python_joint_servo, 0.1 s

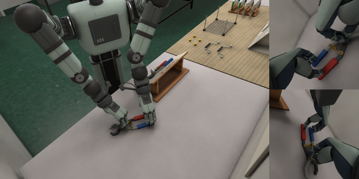R joints 128 10 17 116 -3 16 -40, 480 -85 31, 0 -1 -100, 79 61 0, 0, tips 10 38 101, 17 37 103, 4 48 105, -10 48 101. L joints 121 -4 38 105 36 19 7, 507 18 26, 0 0 -100, -99 13 0, 36, tips 13 -15 105, 18 -64 106, 3 -64 105, -10 -65 102. Torso joints 730. Base. Camera 966 -158 675, -69 21 -69, 39 92 -11
right.servo_j([2.230, 0.175, 0.301, 2.028, -0.051, 0.281, -0.698])
right.gripper.move(0.000)
right.move_thumb(0.010, 0.038, 0.101)
right.move_index(0.017, 0.037, 0.103)
right.move_middle(0.004, 0.048, 0.105)
right.move_ring(-0.010, 0.048, 0.101)
left.servo_j([2.110, -0.072, 0.655, 1.840, 0.621, 0.332, 0.114])
left.gripper.move(0.036)
left.move_thumb(0.013, -0.015, 0.105)
left.move_index(0.018, -0.064, 0.106)
left.move_middle(0.003, -0.064, 0.105)
left.move_ring(-0.010, -0.065, 0.102)
torso.move(0.730)
base.move(0.000, 0.000, 0.000)

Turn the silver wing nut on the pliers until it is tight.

right.servo_j([2.233, 0.165, 0.307, 2.026, -0.028, 0.294, -0.659])
right.move_thumb(0.011, 0.038, 0.101)
right.move_index(0.017, 0.037, 0.102)
right.move_middle(0.004, 0.049, 0.104)
left.servo_j([2.088, -0.079, 0.643, 1.831, 0.618, 0.337, 0.109])
left.gripper.move(0.039)
left.move_thumb(0.012, -0.014, 0.105)
left.move_index(0.018, -0.066, 0.106)
left.move_middle(0.004, -0.064, 0.105)
